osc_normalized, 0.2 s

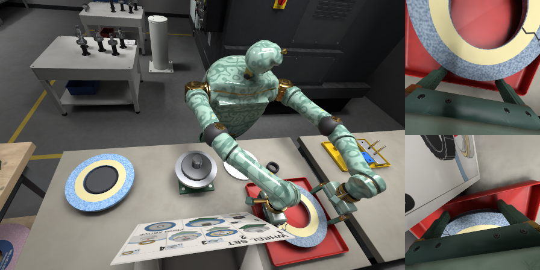R 681 -61 32, -1 10 -100, -100 6 1, 110. L 694 183 34, -3 -20 -98, -100 5 2, 110. Base. Camera 848 -418 731, -64 22 -74, 21 97 10

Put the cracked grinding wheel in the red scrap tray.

[0.000, -0.004, -0.070, -0.043, 0.004, 0.000, -1.00, 0.001, 0.007, -0.070, 0.000, 0.000, 0.000, -1.00, 0.000, 0.000, 0.000]
